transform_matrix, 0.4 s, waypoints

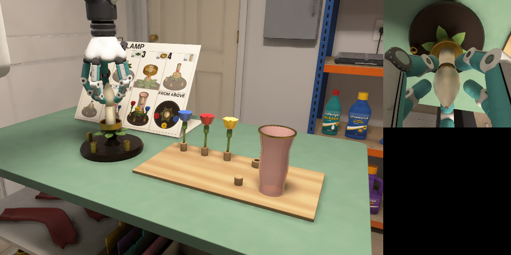R 630 160 151, 0 0 -100, -73 -69 0, 43, tips 0 -29 146, 28 -10 146, 17 24 147, -17 24 147, -27 -9 146. Base. Camera -17 -339 338, 87 36 -33, 38 -92 1
matrix: 0.687 -0.727 0.003 0.630 -0.727 -0.687 -0.004 0.160 0.004 0.000 -1.000 0.151; gripper: 0.043; thumb: 0.000 -0.029 0.146; index: 0.028 -0.010 0.146; middle: 0.017 0.024 0.147; ring: -0.017 0.024 0.147; little: -0.027 -0.009 0.146
base: 0.000 0.000 0.000

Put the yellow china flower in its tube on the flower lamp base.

matrix: 0.687 -0.727 0.003 0.630 -0.727 -0.687 -0.004 0.160 0.005 0.000 -1.000 0.157; gripper: 0.049; thumb: 0.000 -0.033 0.146; index: 0.030 -0.010 0.146; middle: 0.019 0.026 0.147; ring: -0.019 0.026 0.147; little: -0.031 -0.010 0.146
